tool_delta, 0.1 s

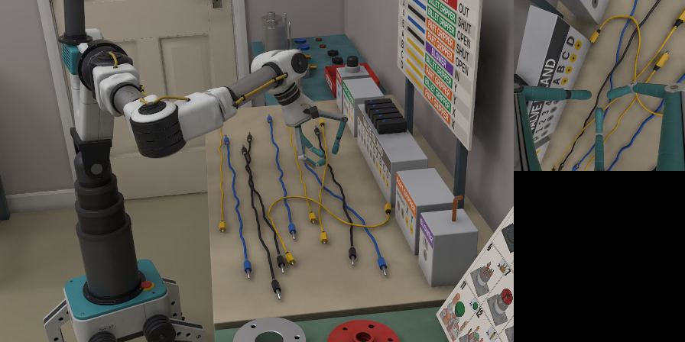R 135 791 1596, 47 89 0, -89 47 0, 30, tips 0 -22 168, 18 10 168, -18 10 167. Base. Camera 877, -3 45 89, 100 6 0

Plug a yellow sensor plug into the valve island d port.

R568506502491500500501t500501500i500500500m500500500 B500500500
